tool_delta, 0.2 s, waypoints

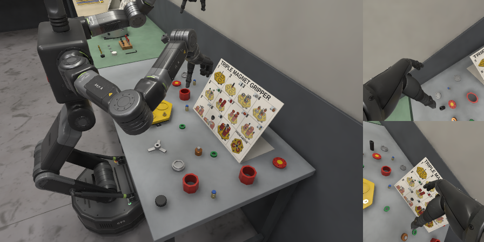R 63 486 834, 0 100 1, 66 0 75, 96, tips 15 -12 123, 23 106 124, 6 106 125, -10 40 66, -21 39 60. L 54 328 1230, 0 100 0, -92 0 -40, 96, tips 15 12 123, 23 -106 124, 6 -106 125, -10 -40 66, -22 -39 60. Base. Camera 1597, 0 65 76, 100 0 0

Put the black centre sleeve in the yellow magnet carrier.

R503499498500500500500t500500500i500500500r499500501l500499500 L497502499500500500500t500500500i500500500m500500500r500500500l500500500 B504496503
